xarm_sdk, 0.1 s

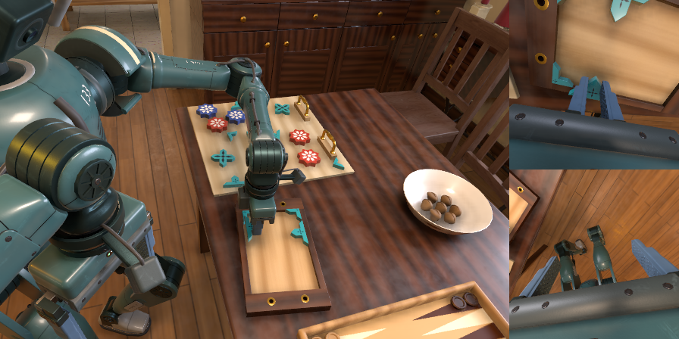R 310 -202 290, 0 0 -100, -18 -98 0, 110. L 421 131 55, 0 0 -100, 39 -92 0, 20. Base. Camera 495 -372 701, -13 72 -68, 97 25 8
right.set_servo_cartesian([310.2, -201.5, 289.7, -179.9, -0.1, -10.4])
right.set_gripper_position(850)
left.set_servo_cartesian([421.2, 131.4, 54.8, -179.8, 0.0, 22.7])
left.set_gripper_position(151)
base.move(0.0, 0.0, 0.0)

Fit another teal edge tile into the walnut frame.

right.set_servo_cartesian([310.2, -201.4, 289.8, -179.9, -0.1, -10.4])
left.set_servo_cartesian([421.1, 126.4, 48.8, -180.0, -0.2, 21.5])
left.set_gripper_position(104)
base.move(-0.1, 0.0, 0.0)
